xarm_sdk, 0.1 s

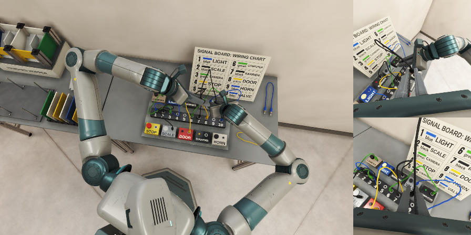R 619 -9 212, 41 40 -82, 71 -71 0, 12. L 514 44 388, 38 -57 -73, -52 -78 34, 13. Base. Camera 150 -53 1157, 30 17 -94, 49 -87 0
right.set_servo_cartesian([618.9, -9.0, 211.6, 179.9, -35.0, 44.9])
right.set_gripper_position(83)
left.set_servo_cartesian([514.5, 43.8, 388.3, 154.9, -36.1, -18.0])
left.set_gripper_position(83)
base.move(0.0, 0.0, 0.0)

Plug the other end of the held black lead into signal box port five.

right.set_servo_cartesian([619.1, -15.1, 210.3, 179.9, -35.0, 45.0])
right.set_gripper_position(0)
left.set_servo_cartesian([515.6, 40.9, 329.1, 168.5, -37.1, -32.2])
left.set_gripper_position(0)
